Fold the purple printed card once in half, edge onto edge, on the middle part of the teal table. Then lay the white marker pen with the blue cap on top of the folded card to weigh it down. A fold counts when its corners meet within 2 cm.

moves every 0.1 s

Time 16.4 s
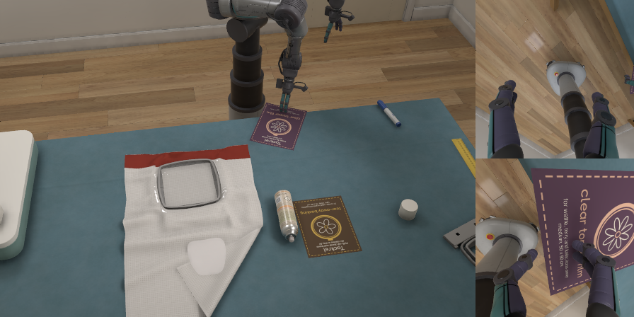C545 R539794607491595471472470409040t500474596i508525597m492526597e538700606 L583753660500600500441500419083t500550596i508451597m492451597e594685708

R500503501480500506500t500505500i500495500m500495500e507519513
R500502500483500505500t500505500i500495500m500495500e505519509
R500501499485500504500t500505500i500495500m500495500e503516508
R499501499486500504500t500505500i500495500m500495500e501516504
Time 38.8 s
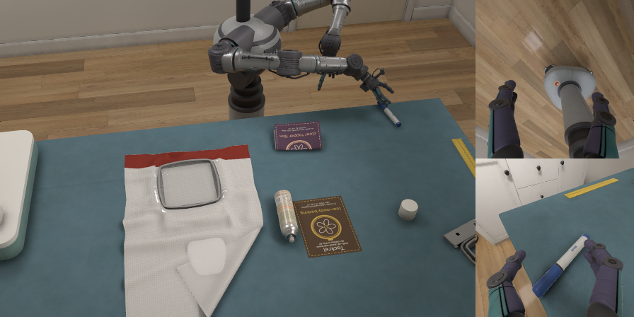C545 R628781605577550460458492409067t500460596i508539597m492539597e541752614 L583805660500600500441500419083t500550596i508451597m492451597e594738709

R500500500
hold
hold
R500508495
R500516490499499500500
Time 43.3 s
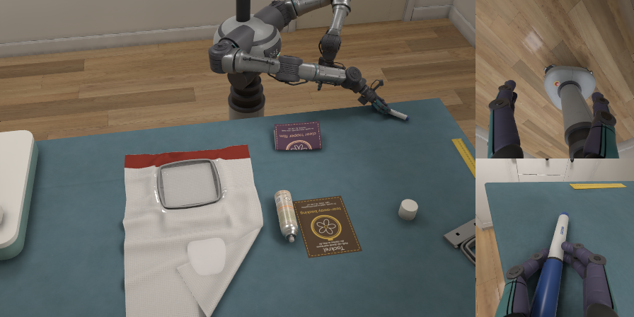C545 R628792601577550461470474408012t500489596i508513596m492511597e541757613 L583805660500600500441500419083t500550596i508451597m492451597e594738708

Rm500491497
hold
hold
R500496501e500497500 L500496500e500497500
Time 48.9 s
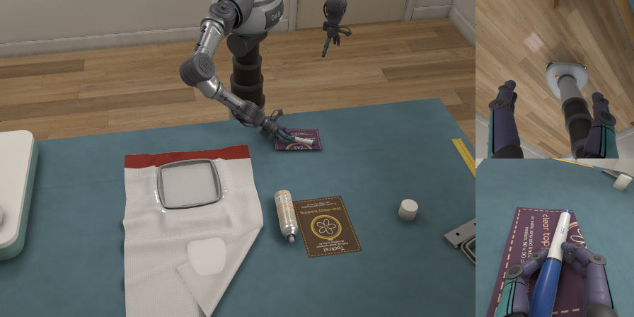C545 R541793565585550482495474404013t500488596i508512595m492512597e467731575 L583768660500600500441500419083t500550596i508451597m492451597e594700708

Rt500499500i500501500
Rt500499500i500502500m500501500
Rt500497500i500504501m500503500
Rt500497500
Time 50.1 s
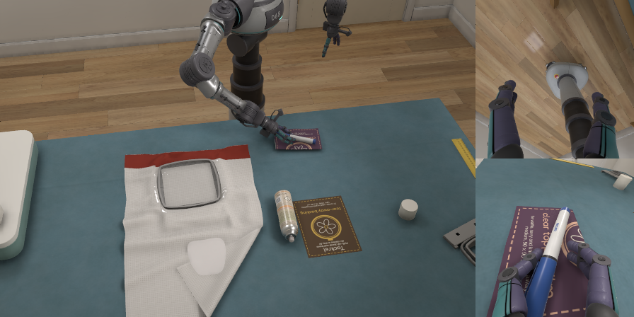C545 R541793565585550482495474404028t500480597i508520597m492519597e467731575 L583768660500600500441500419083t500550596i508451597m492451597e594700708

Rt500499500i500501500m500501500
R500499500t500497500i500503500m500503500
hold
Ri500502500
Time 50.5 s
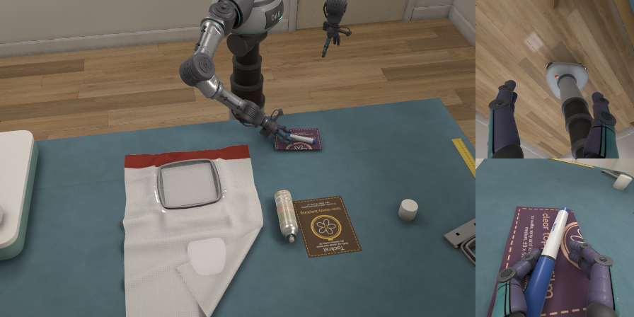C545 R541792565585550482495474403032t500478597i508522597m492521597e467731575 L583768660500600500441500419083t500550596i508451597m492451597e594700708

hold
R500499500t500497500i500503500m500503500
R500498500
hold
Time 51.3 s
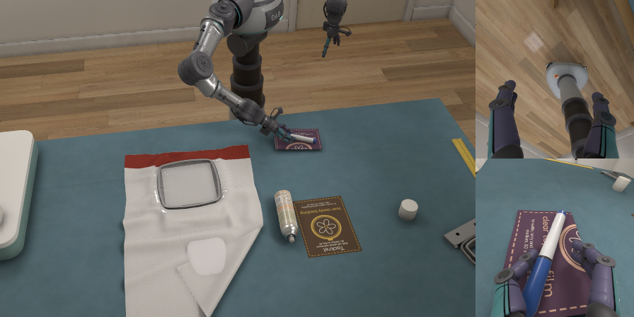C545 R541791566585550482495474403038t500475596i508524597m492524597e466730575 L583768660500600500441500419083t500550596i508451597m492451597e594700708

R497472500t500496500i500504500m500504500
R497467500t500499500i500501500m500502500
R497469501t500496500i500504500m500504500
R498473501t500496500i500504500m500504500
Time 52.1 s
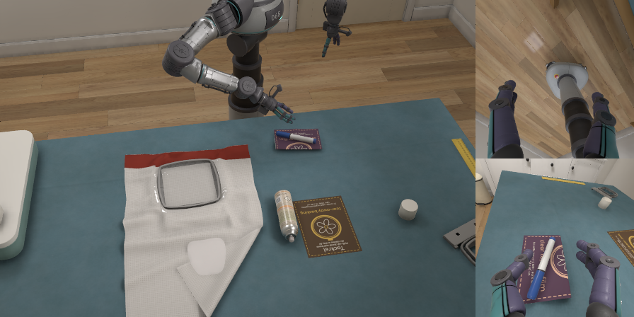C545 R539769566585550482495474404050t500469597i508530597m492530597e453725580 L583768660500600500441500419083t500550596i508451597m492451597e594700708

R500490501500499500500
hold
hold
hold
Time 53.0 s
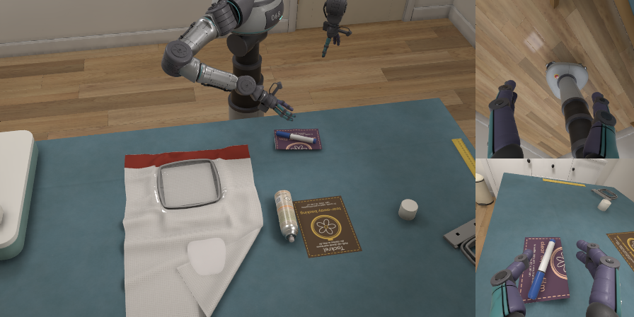C545 R539766566585550483496474404050t500469597i508530597m492530597e451725581 L583768660500600500441500419083t500550596i508451597m492451597e594700708

done
